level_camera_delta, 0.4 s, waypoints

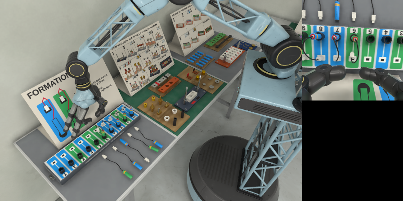R -255 792 683, 8 99 -11, -65 -4 -76, 22, tips 0 -24 158, 30 125 157, 0 22 160, -30 124 157. Base. Camera 915, 0 70 71, 100 -1 0

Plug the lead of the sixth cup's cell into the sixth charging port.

R496530502485501483501t500499500i500500500m500500500r500501499
